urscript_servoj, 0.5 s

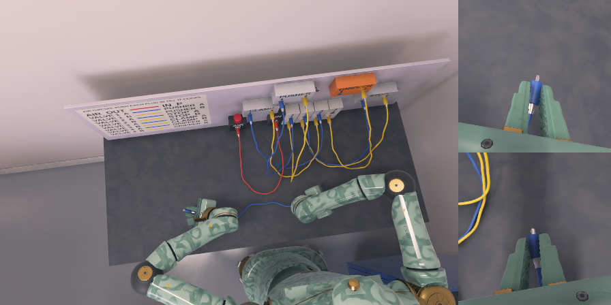R joints 105 4 -121 106 129 -130 43, 418 -133 71, 19 -67 -72, -96 -28 1, 13. L joints 97 65 -111 130 90 -131 12, 429 405 100, 26 63 -73, 96 -28 9, 12. Torso joints 251. Base. Camera 354 263 1305, 23 -3 -97, -13 -99 0
servoj([1.8265, 0.0717, -2.1203, 1.8529, 2.2452, -2.2646, 0.7588]) # right
rq_move(225) # right
servoj([1.7001, 1.1422, -1.9324, 2.2651, 1.5789, -2.2856, 0.2033]) # left
rq_move(226) # left
set_torso([0.251])
set_base([0.000, 0.000, 0.0000])

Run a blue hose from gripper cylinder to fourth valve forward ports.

servoj([1.8538, 0.1499, -2.0322, 1.9447, 2.1451, -2.3712, 0.5766]) # right
rq_move(255) # right
servoj([1.8298, 0.9560, -1.8318, 2.3614, 1.6358, -2.2616, 0.1894]) # left
rq_move(254) # left
set_torso([0.252])
set_base([0.000, 0.000, 0.0001])
